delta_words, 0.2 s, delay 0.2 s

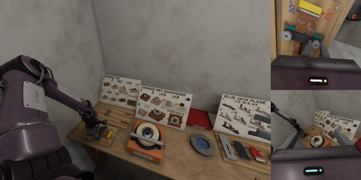R 378 256 176, -67 19 72, 74 24 62, 110. L -284 680 387, 0 100 0, -8 0 -100, 23. Base. Camera 723, 0 58 81, 100 0 0

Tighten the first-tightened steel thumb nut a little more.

R right 0 tipaway 0 L right 1 cw 46 close 23 B500500500
